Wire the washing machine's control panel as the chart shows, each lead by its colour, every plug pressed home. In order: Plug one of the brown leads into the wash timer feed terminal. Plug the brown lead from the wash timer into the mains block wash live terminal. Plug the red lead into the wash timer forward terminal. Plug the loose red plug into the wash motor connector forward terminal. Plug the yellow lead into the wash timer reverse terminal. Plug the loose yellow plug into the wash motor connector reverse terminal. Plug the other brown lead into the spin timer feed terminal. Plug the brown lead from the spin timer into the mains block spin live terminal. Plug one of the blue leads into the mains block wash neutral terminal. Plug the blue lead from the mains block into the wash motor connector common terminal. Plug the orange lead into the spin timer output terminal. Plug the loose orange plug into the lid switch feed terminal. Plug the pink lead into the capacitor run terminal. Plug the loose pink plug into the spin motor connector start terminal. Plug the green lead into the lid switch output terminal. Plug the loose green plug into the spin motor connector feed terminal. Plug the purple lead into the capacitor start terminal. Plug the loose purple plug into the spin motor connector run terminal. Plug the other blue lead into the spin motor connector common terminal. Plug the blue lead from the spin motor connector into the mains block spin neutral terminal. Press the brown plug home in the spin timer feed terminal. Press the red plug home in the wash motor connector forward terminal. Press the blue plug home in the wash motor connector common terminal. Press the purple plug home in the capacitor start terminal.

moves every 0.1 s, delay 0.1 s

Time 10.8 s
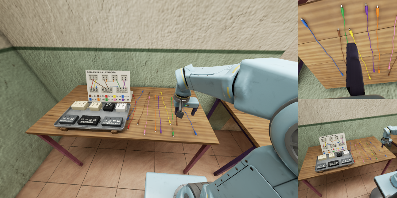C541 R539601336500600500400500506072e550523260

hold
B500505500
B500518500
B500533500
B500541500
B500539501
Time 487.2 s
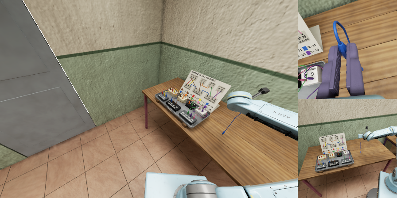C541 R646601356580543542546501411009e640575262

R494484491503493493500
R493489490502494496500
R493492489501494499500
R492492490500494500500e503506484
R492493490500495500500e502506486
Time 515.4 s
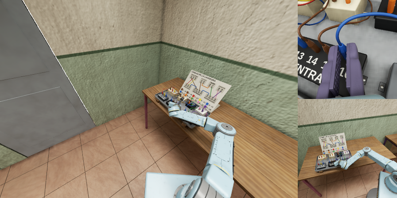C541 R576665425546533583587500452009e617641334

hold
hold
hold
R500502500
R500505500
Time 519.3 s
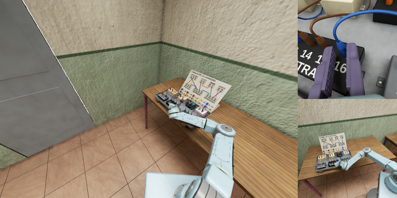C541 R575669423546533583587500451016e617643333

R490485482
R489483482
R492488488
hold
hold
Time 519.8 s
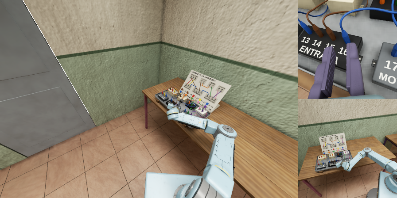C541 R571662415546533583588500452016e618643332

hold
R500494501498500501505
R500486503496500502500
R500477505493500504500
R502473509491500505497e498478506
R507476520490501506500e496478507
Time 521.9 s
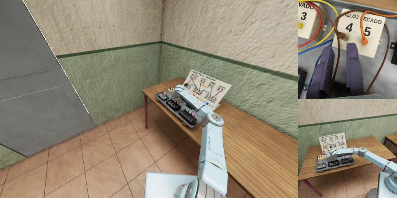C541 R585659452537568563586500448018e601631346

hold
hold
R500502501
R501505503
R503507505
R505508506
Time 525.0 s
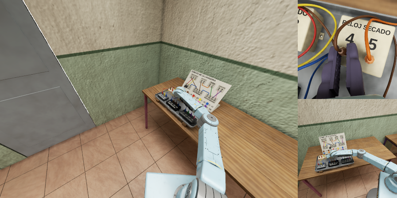C541 R588666458537568563586501449009e596635348

hold
R501509501
R501510501
R501512501
hold
R501513501
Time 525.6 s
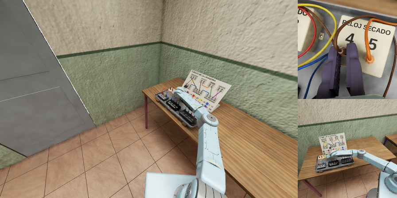C540 R588666458538567564586501449009e596636349

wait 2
R501511501
R501508501
R501506501
R501503500
R501501500
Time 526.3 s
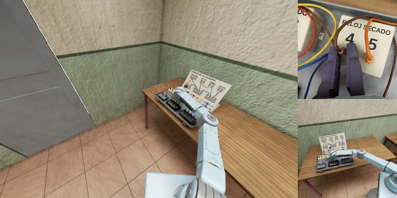C541 R588666458537568563586501449009e596635348

R501499500
R500498500
hold
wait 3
R501496500
hold
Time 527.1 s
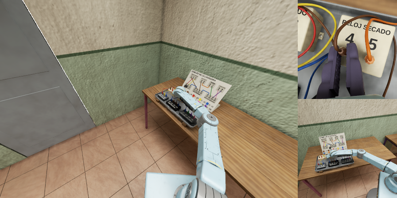C541 R588666457537569562586500449009e596635348

hold
hold
R500496499
R500495499
R500494499
R500494499
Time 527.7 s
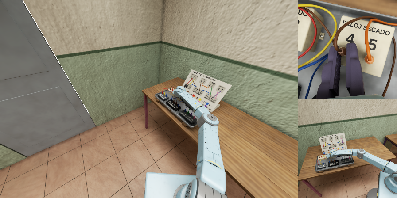C541 R588666457537569563586500449009e596634348

hold
hold
hold
R500501500
hold
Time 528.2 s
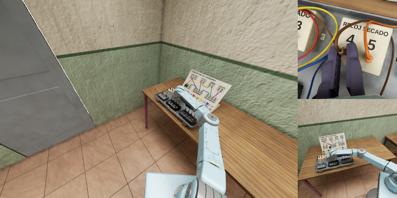C541 R588664457537568563586500449009e596634348

hold
R500497500
R500495500
R500495500
hold
hold
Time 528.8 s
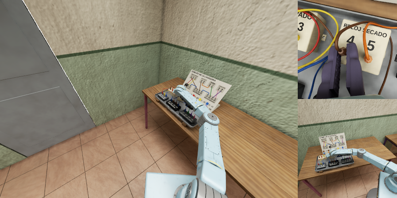C541 R589662457537568563586500449009e596633348

hold
hold
hold
R499502500
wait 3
R501502500
R501504500
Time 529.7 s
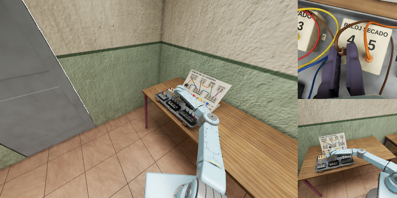C541 R588663457537568563586500449009e596633348

R500505500
R500504500
R500505500
R500505500
hold
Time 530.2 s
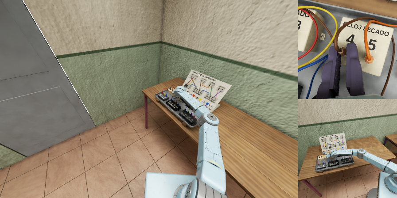C541 R588665458537568563586500449009e596634348

R500504500
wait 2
R500505500
R500507500
R500508500
R500509500
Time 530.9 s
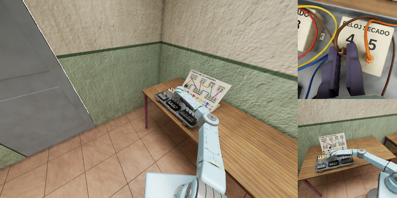C541 R588665458538568563586500449009e596634348

R501510500
R501509500
R501510500
R500512500
hold
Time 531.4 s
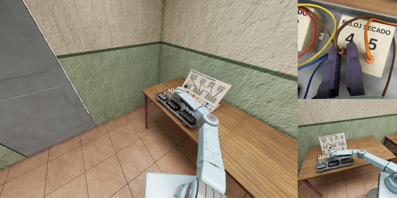C541 R589666458538567564586501449009e597635349

hold
R500509500
R500506500
R500503500
R500501500
R500500500
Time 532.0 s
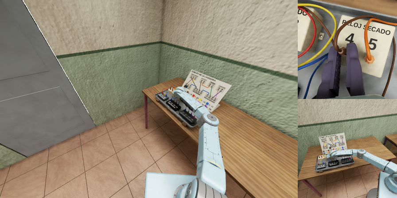C541 R588666458538568563586500449009e596634348

hold
hold
R500499500
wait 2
R500500500500500500514
R500501500500500500508
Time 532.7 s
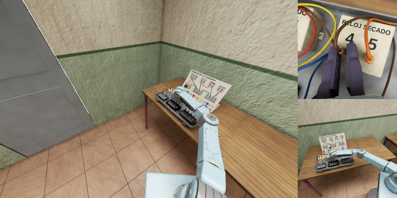C541 R588666457537568563586500449009e596634348

R501501500e500505500
R501501499
R499498497
R497493494
R494490491
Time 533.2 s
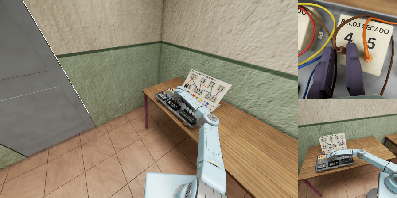C541 R588665457537568563586500449017e597634348

R493487488501500499513
R493485485504501497500
R495485485508501496500
R494485486509501495500
R495486486509501494500e512503492
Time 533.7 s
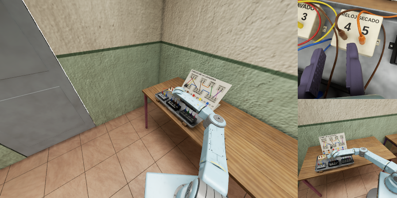C541 R585657449541561568585501448030e604632344

R494486486510501493500e511505492
R495487486509501494500
R497491491506500496500
R498497498502500499500
hold
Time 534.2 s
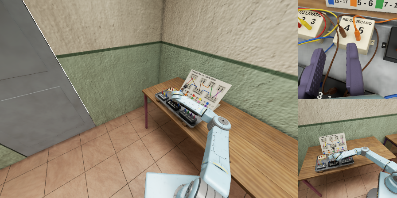C541 R582651443546547575585500447030e609633341

hold
R493497503502499499536
R485494507504499497500
R475490513507498495500
R470487516509497494500
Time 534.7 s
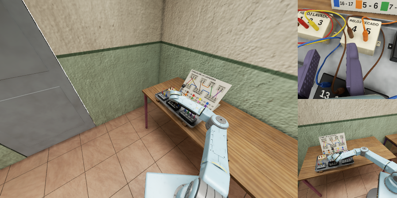C541 R578649445547543577585500448045e607633342

R466489517510496494500
R465494517511496494500e475504513
R464501516511495494500e474510512
R465506514511495495500
R472506511509496495500
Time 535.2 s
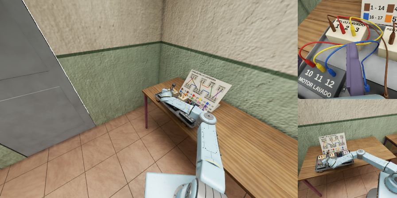C541 R559647454544521587589500455066e594635350

R480505508506497496500
R489502504
hold
R500500500501500500500
hold
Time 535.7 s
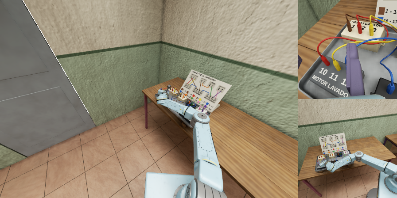C541 R552649457542513590591500458066e586637352

hold
R495503503497500501460
R488507507494500503460
R479511511491500505460
R476515514489500506465
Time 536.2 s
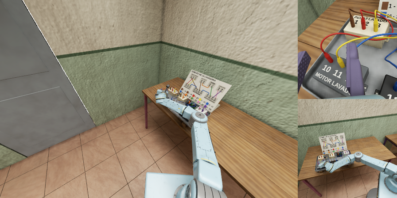C541 R548651459542519589591500458046e583637353

R480517514489500505500
R487519512491500504500
R493519511493500503500
R495519511494500503500
R496516509496500502500
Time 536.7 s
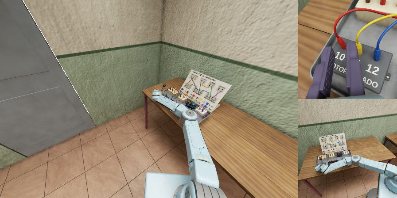C541 R540661466540536584590500457018e569636357

R497512505497499502500
R499507502
hold
hold
hold
R500499500
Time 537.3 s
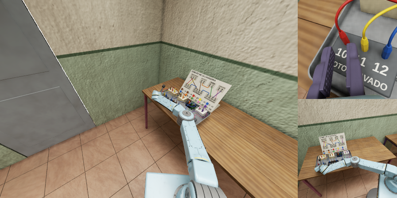C541 R539665468538540583591500458018e564637358

hold
hold
R500499501
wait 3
R501502502
R502503504
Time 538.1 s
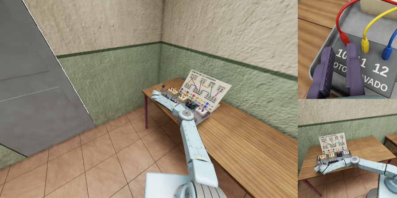C541 R539665469538540583591500458018e564637358

R502505507
R503506509
R504506509
R504505508
R504504507
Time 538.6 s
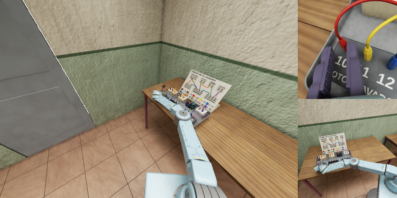C541 R541667473538540583591500458018e559638358

R503504505
R502502504
R502501503
hold
hold
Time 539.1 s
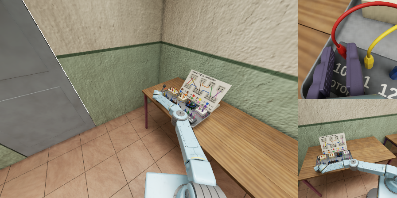C541 R543669475538540583591500458018e555638358

hold
hold
hold
R500501500
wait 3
R500500500499500500482
hold
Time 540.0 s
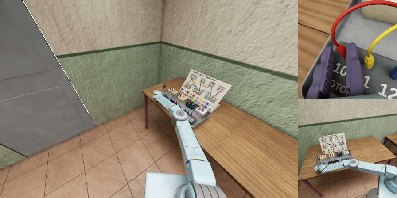C541 R543669475538541583591500458018e554638358

hold
hold
hold
hold
hold
hold
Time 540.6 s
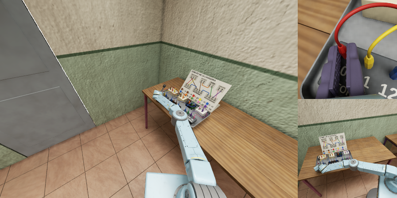C541 R543669475538541583591500458009e554638358

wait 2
R500502500
R500504499
R500506500
R501508500
R500509500
R501511500
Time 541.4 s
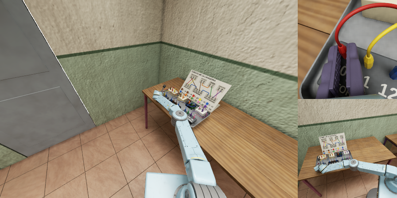C541 R543669476538540583591500458009e554639359

R501513500
R501514500
R501515500
hold
hold
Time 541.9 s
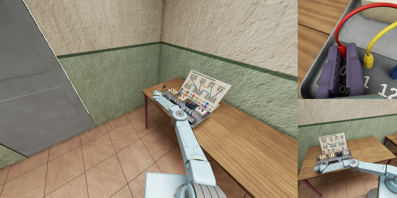C540 R543670476538539584591501458009e554639359

R501511500
R500509500
R500506500
R500504500
R500501500
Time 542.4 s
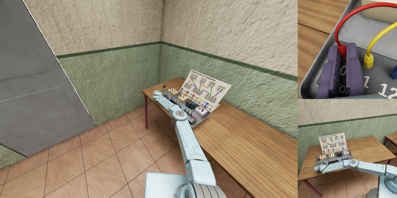C541 R542669476538540583591500458009e554639359

R500499499
hold
hold
R500498499
R500497500
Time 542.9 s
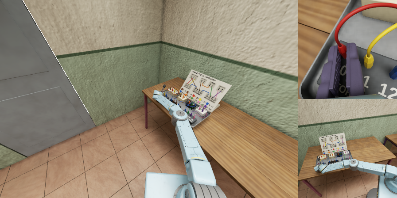C541 R543669475538541583591500458009e555638358

hold
hold
R500498499501500500514
R500498499501500500508
R500500499
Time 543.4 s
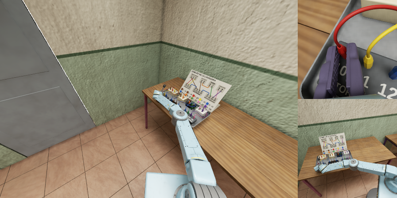C541 R543669475538541583591500458016e555638358

R501502500
R500500497
R497497493
R494493487
R493491483
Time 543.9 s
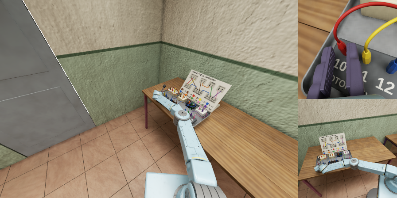C541 R542668473538541583591500458017e558638358

R496491483500501500500e519502498
R499494486500502500500
R503496484500502500500
R508495480500503500500
R512498478500504500500
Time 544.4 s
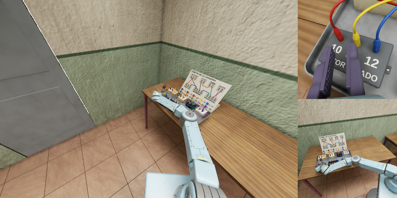C541 R541664464540541582590500456017e569638357

R514502479500505500500
R514503483500504500500
R510503487500503500500
R505502493
hold
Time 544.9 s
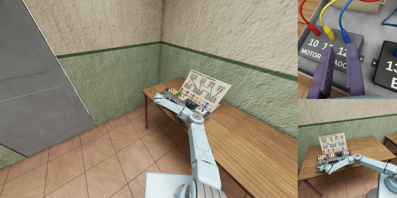C541 R547664454545540580587501450017e579641354

hold
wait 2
R502501502
R503503505
R504505508
R505506509
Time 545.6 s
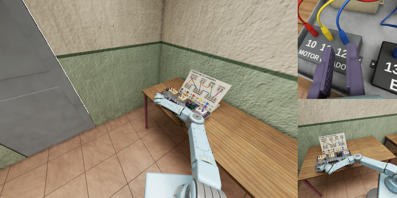C541 R548665455545541579587500450017e579641354

R506507510
R506506510
R505505508
R504503506
R503502504
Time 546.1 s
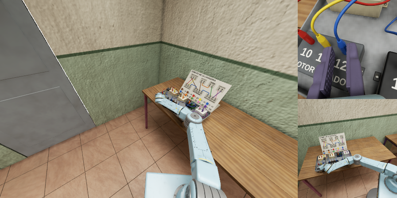C541 R551668460546541579587500450017e577641355

R501502503
hold
hold
hold
R499500501
R499500501500500500483
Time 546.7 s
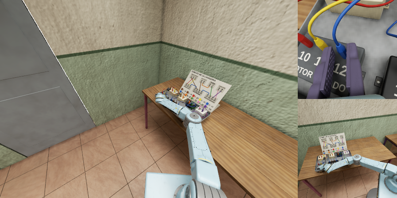C541 R552669462545541579587500450017e576641355

R499500501
hold
hold
hold
R500500500
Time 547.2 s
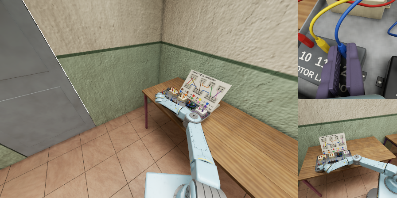C541 R551669462545541579587500450009e575641355

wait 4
R500502500
R500504500
R500506500
R500508500499500500500
R500510500
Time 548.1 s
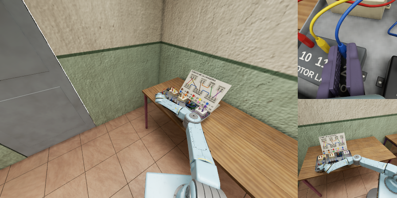C541 R551669462546539580587501450009e575641355

R500511501
R500512501
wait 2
R500509501
R500506501
R500503501
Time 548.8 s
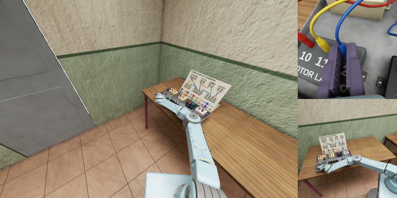C540 R551669462546539580587500450009e575642356

R500500501
hold
hold
R499501501500500500515
R499501501500500500508
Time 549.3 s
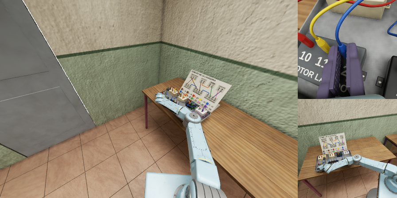C541 R551669462546541579587500450009e575641355

R500501500
R500501499
R498499496
R495496493
R493493487
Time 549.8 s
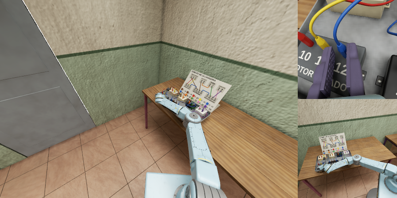C541 R551669461546541579587500450017e575641355

R492490483500500500513e510503497
R495487483502501499500
R498485483504501498540
R500479477505501497537
R504474471506502496500
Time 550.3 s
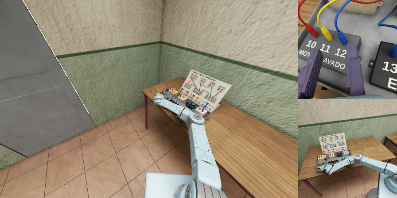C541 R548663453546538580586500450040e581642353

R512477466506503496500
R520484464505503496500
R524488464505503497500
R524488465505503497500
R524487465504504497500
